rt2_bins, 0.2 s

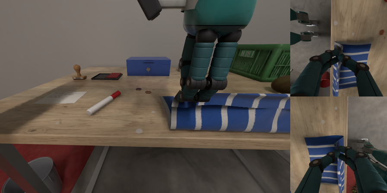R 371 -315 90, 15 -1 -99, -99 -1 -15, 0, tips 0 -6 146, 12 6 148, -12 6 148. L 367 -68 91, 16 0 -99, 99 1 16, 0, tips 0 6 146, 12 -6 147, -12 -7 146. Camera 199 2 165, 90 2 -44, 3 -100 0

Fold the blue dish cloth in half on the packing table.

0 144 127 116 128 134 130 255 128 128 128 128 128 128 128 128 128 143 127 116 128 134 130 255 128 128 128 128 128 128 128 128 128
